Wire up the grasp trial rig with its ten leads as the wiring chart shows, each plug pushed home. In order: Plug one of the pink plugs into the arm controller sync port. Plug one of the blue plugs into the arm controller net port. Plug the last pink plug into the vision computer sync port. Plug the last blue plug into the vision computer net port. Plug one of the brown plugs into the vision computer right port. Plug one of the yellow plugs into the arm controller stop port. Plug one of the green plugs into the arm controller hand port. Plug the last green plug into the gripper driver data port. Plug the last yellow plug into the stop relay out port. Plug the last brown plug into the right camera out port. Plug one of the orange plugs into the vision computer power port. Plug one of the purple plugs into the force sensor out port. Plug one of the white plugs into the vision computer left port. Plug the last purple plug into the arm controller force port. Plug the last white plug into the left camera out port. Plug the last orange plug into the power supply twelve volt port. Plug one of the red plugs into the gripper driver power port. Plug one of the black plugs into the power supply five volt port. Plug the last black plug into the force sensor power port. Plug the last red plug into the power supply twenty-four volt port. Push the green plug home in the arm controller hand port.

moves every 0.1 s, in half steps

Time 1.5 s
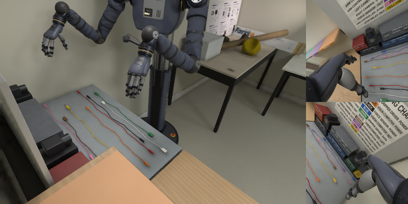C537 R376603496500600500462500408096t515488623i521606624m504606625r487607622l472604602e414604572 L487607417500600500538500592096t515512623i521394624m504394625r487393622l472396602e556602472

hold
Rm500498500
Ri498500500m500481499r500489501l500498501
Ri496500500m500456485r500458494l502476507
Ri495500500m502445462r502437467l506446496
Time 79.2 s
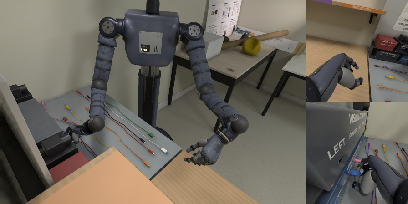C537 R404686403459585468431494572004t516534606i519559609m506545563r490543556l478542551e430647478 L542648363434571524534500594017t515476625i515431625m506457574r490460566l479461560e578631451

hold
R491500489
R491500489
R490500491
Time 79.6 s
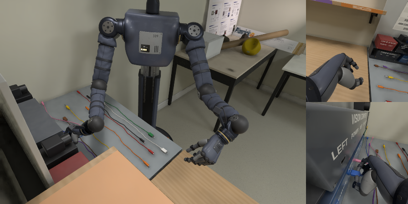C537 R404686402459585468431494572004t516534606i519559609m506545563r490543556l478542551e430647478 L542648363434571524534500594017t515476625i515431625m506457574r490460566l479461560e578631451

R490500491
hold
R489500489t505512494l501500499
hold
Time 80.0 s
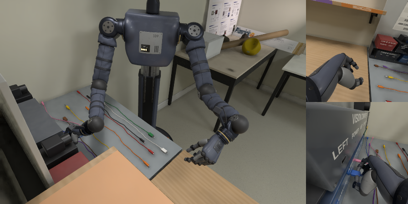C537 R403686402459585468431494572004t516534606i519559609m506545563r490543556l478542551e430647478 L543648363434571524534500594017t515476625i515431625m506457574r490460566l479461560e578631451

R487500488
hold
R485500488t503512494
R483500485
Re488492491
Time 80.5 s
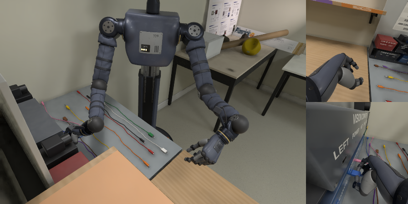C537 R403686402459585468431494572004t515534605i519560609m506545563r490543556l478542551e430646477 L543647364434571524534500594017t515476625i515431625m506457574r490460566l479461560e578631451

R485500488
hold
hold
R489500493499500502500
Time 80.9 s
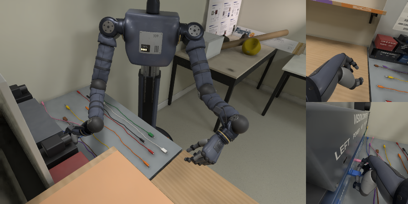C537 R403686402459585468431494572004t515534605i519560609m506545563r490543555l478542551e429646477 L543648363434571524534500594017t515476625i515431625m506457574r490460566l479461560e578631451

R493500496
R496500499
R499500502
R501500504
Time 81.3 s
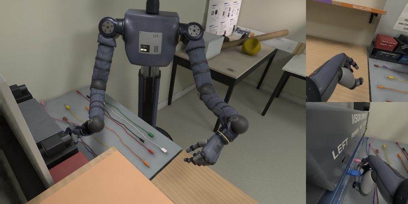C537 R403686402458585467431494572004t516533606i519560609m506545563r490543556l478542551e429647478 L542648363434571524534500594017t515476625i515431625m506457574r490460566l479461560e578631451

R501498504
R501498504
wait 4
Rt501506497i501492496
R499500502t499500500i500499500
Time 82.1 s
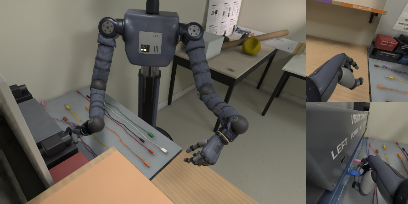C537 R404686402458585468431493572004t517533606i519559610m506545563r490543556l478542551e429647478 L542648363434571524534500594017t515476625i515431625m506457574r490460566l479461560e578631451

Rt500498500i500501500
Rt501496501i500503499
Rt501496500i500504499
Rt500493501i499509499m500499503r500499502l500499501
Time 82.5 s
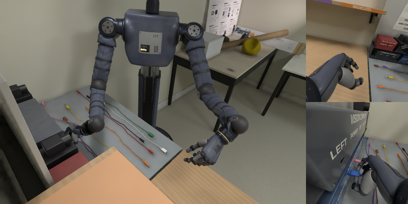C537 R404686403458585468431493572009t517530607i519562609m506545563r490543556l478542551e429647478 L542648363434571524534500594017t515476625i515431625m506457574r490460566l479461560e578631451

Rt500495500i499506499m500499506r500496504l501498505
Rt500499500r500499505l500498504
Ri499499499m500500506r500499503l500498506
Rm500500505r500501504l500499504
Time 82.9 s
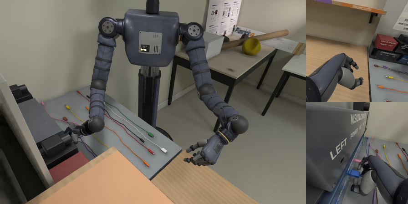C537 R404686403458585468431493572015t517526607i518568608m506544569r490541560l478540555e429647478 L542648363434571524534500594017t515476625i515431625m506457574r490460566l479461560e578631451

Rm500499505r500500504l501499504
hold
Rr500500502
Rr500500502
hold
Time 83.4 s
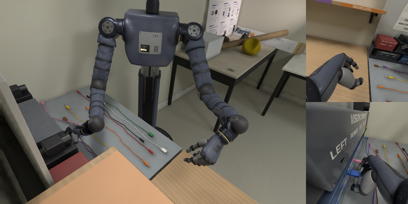C537 R404686403458585468431493572013t517527607i517567608m506543574r490541565l479539559e429647478 L542648363434571524534500594017t515476625i515431625m506457574r490460566l479461560e578631451

R502496501r500499501
R505488504
R512482508500496500500
R519476505498492499500
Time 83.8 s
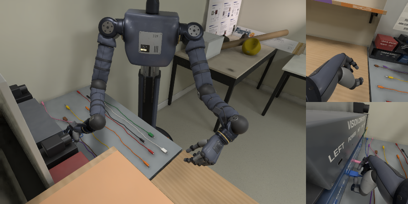C537 R406683404459585467430494571013t517527607i517567608m506543574r490540566l479539559e429647479 L542648363434571524534500594017t515476625i515431625m506457574r490460566l479461560e578631451

R526474503496486499500
R534476499496476499500
R536480497494472498500e505512528
R535482495494472498500
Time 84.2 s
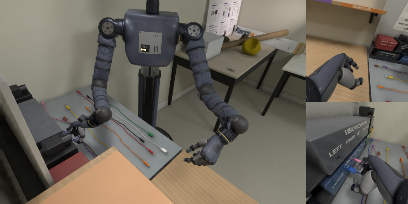C537 R413678403467584457418497558013t517527607i517567608m506543574r490540566l479539559e428649484 L542648363434571524534500594017t515476625i515431625m506457574r490460566l479461560e578631451

R533484494494472498500
R532486490494470498500
R536488489496470499500
R541486488496470499500
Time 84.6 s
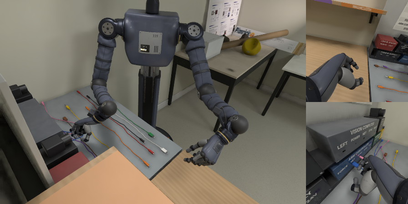C537 R421675400478583448407499538013t517527607i517567608m506543574r490540566l479539559e427650488 L542648363434571524534500594017t515476625i515431625m506457574r490460566l479461560e578631451

R545486485496472499500
R549488480498472499500
R554492477498472499500
R554492477498472499500
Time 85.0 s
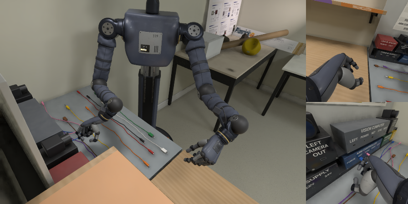C537 R433672396490582443402500517013t517527607i517567608m506543574r490540566l479539559e427650489 L542648363434571524534500594017t515476625i515431625m506457574r490460566l479461560e578631451

R554494477500474500500
R554496477500474500500
R549496478500476500500
R543494481500478500500e499496487
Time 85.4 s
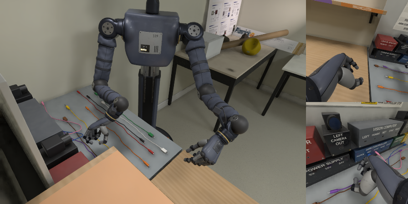C537 R445671391501582443400500499013t517527607i517567608m506543574r490540566l479539559e429650487 L542648363434571524534500594017t515476625i515431625m506457574r490460566l479461560e578631451

R533494486500484500500
R524496490500488500500
R514498494499492498500
hold
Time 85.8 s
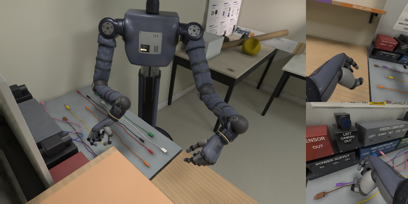C537 R449671389506582443400501491013t517527607i517567608m506543574r490540566l479539559e429650485 L542648363434571524534500594017t515476625i515431625m506457574r490460566l479461560e578631451

R500500500500500500500
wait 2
Lt500501500i500498501
Lt500508501i499489502
Lt499521502i499479502
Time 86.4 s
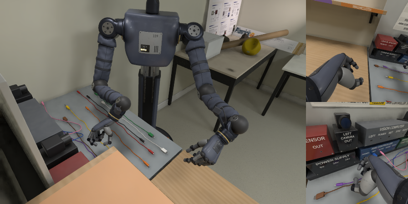C537 R449671389505582443400500491013t517527607i517567608m506543574r490540566l479539559e429650485 L542648363434571524534500594021t515478625i515428626m506457574r490460566l479461560e578631451

Lt500528500i500470498
Lt500527497i500476497
Lt501517496i501485496
hold
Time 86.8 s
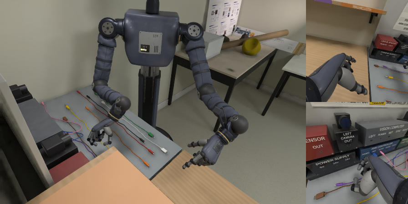C537 R449671389505582443400500491013t517527607i517567608m506543574r490540566l479539559e429650485 L542648363434571524534500594067t515509624i515397624m506457574r490460566l479461560e578631451

Lt500504499
hold
Li500499500
Lt500496501i500503501
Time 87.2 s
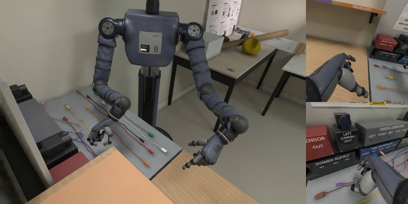C537 R449671389505582443400500491013t517527607i517567608m506543574r490540566l479539559e429650485 L542648363434571524534500594072t515513623i515395623m506457574r490460566l479461560e578631451

R502496507498496499500 L498498506500498500500t500499501i500501501
R505492514499490498500 L497498510500494500500t500497501i500502501
R509490521497486497500 L496496515501492498500i500501501
R512486526495482496500 L492496521501490496500t500496501i499505501
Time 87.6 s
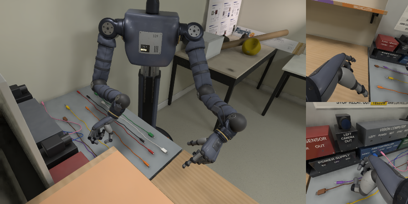C537 R450669392510581442401501485013t517527607i517567608m506543574r490540566l479539559e427650488 L542647365433571522530499595068t515510624i515397624m506457574r490460566l479461560e578634454

R515482535493476494500 L491496526499486496500t500496501i499507502
R517478544494472492500e450496545 L489494532499484498500t500491502i500511502m500500498r500500498l500500498
R518476547494470492500 L490492535501482498500t500495500i500504500m500499500r500501500l501500500
R518476547494468492500 L489492534501482496500t500493501i500506501m500500499r500500499l500500499
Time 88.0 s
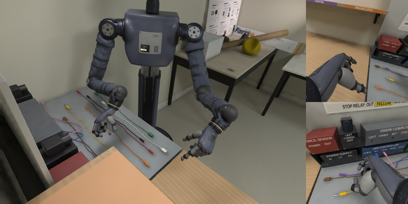C537 R455665400526577442406505465013t517527607i517567608m506543574r490540566l479539559e417649497 L540646371433573513518499598055t515502626i515407627m506457573r490460565l479461559e578640462

R516478546492468492500 L486494536501484496500t500503499i500497499m500500501r500500501l500500501
R517478544492470492500 L486494536501484496500t500499499i500501499
R517480544493470494500e444474539 L489494534499482496500t500500499i500499499
R519482545493468494500 L489494532499482496500t500495499i500504498
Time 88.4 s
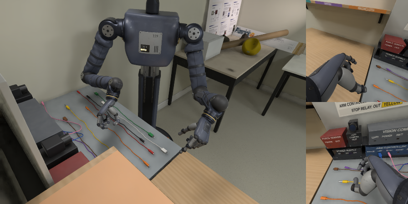C537 R459660410543572446417507444013t517527607i517567608m506543574r490540566l479539559e406645507 L537645378435575504505498600054t515501625i515407626m506457574r490460566l478461560e577646471

R519486545492468492500 L487494532501484498500t500495498i500504498
R517490544492470492500 L487494532501484496500t500495498i500506494
R519492543494470492500 L487496534501482496500t500494493i500505493e499514533
R522494541494468492500 L486494536501482496500t500494491i500505491e512510532
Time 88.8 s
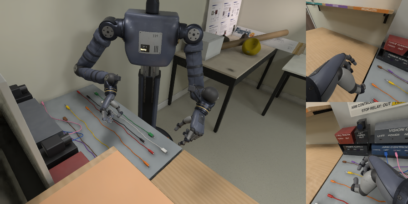C537 R464657421559567454433508426013t517527607i517567608m506543574r490540566l479539559e394638515 L534644385436577496491498600043t515494622i515414620m506457574r490460566l478461560e575649479

R520498541492468492500 L489494534501484496500t500491486i500504493
R517498542492470492500 L489494532501484496500t500495490i500504492
R517500542492470492500 L487494532501482496500t501494493i501504493
R519504543494468492500e459452512 L487492534499482496500t501496497i501504495e497508526
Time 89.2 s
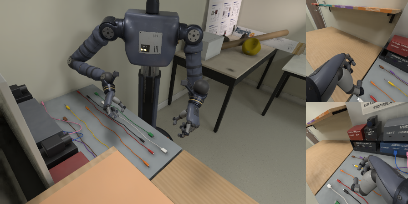C537 R469656430572560466453507412013t517527607i517567608m506543574r490540566l479539559e385629521 L532642392440579488478498597032t516485608i515420610m506457574r490460566l478461560e573652485

R519506543494468492500 L487494534499484496500t501495498i501505498
R520506541494470492500 L489496534501484496500t500495499i501508500e503504519
R520506539491470494500 L487496534501482496500t501495500i501505500e512502516
R519506538491470494500 L487496532501482496500t501493500i501505500e516500511
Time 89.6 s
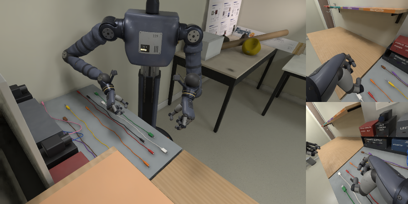C537 R474657440581555481475504403013t517527607i517567608m506543574r490540566l479539559e379620523 L529641399445581480465499594022t516479607i517428608m506457574r490460566l478461560e575653490

R517504536494472492500 L488496528501486498500t501498500i501505500
R514504531495476495500 L491498525501488498500t500496500i500505500
R511504522497484497500 L493498519501490498500t500496500
R508502515499488498500 L494496513501494498500t500497499i501506498m500500499r500500499l501500499
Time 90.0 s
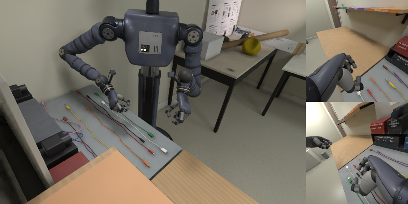C537 R477658447586551493492500400013t517527607i517567608m506543574r490540566l479539559e376616522 L527640404448582474455500590014t517474607i517433608m506457574r490460566l478461560e573654493

R504500507499492498500 Lt500501500i500502500m500500501r500499500l501500500
Lt500501499i500502499m499500500r500499500
R500502500 Lt501493498i501507498m500500498r500500498l500500499
Lt500499500i500501500m500499500r500501500l500500501
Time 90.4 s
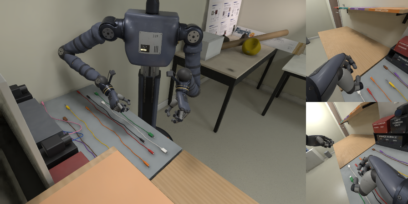C537 R478658448586550496496500400013t517527607i517567608m506543574r490540566l479539559e375615521 L527640405449582474455500589011t517472606i518437607m506457574r490459565l479461559e572654493

Lt500496499i500503499m500500499r500500499l500500499
Re506506508 Lt500502501i499495502m500500502r500500501l500500501
Re511514520 Lm500500501
Re514516525
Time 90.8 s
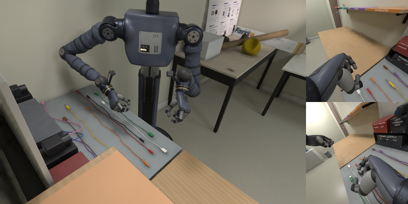C537 R478658448586550496495500400013t517527607i517567608m506543574r490540566l479539559e376617523 L527640405449582474455500589010t517471606i518436608m506457574r490460565l479461559e572654493

Re516516525 Li500499500
Re518518526
Re518518526 L500502500500498500500
Re520518526 L500500500
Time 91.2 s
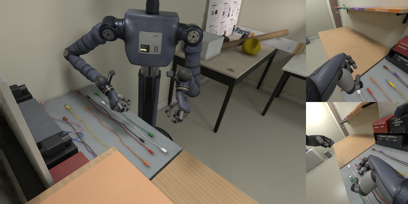C537 R478658448586550496495500400013t517527607i517567608m506543574r490540566l479539559e380620528 L527640405449582474454500589011t517471606i518435608m506456574r490460566l479461560e572654493

Re524520527
Re527522530
Re532524534
Re538528535
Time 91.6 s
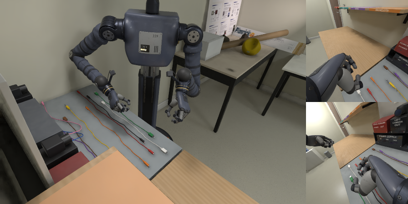C537 R478658448586550496495500400013t517527607i517567608m506543574r490540566l479539559e385625535 L527640405449582474454500589011t517471606i518435608m506456574r490460566l479461560e572654493

R502500501e545530539
Re555534542
Re567536543
Re579538544
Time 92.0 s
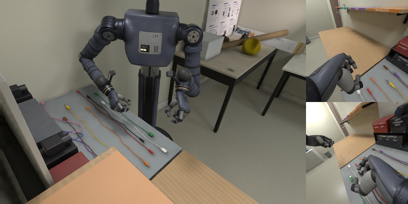C537 R478658448587550496495500400013t517527607i517567608m506543574r490540566l479539559e397632544 L527640405449582474454500589011t517471606i518435608m506456574r490460566l479461560e572654493

R500500500e592538544
Re603540539
Re612538531
Re619532520
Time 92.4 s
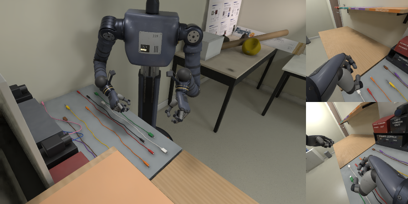C537 R478658448587550496495500400013t517527607i517567608m506543574r490540566l479539559e419641552 L527640405449582474454500589011t517471606i518435608m506456574r490460566l479461560e572654493

Re623526511
Re593516503
hold
hold
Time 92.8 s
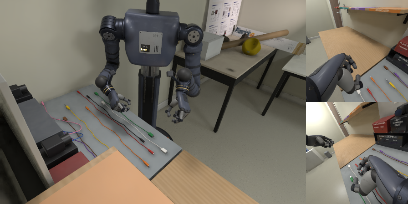C537 R478658448586550496495500400013t517527607i517567608m506543574r490540566l479539559e438644554 L527640405449582474454500589011t517471606i518435608m506456574r490460566l479461560e572653493

hold
B500500498
B500500494
B500500487
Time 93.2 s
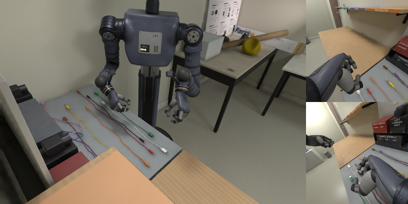C537 R477658448586550495495500400013t517527607i517567608m506543574r490540566l479539559e438644554 L526640405449582474455500589011t517471606i518435608m506456574r490460566l479461560e572653493

B500500479
B500500471
B500500465
L498500499 B500500459
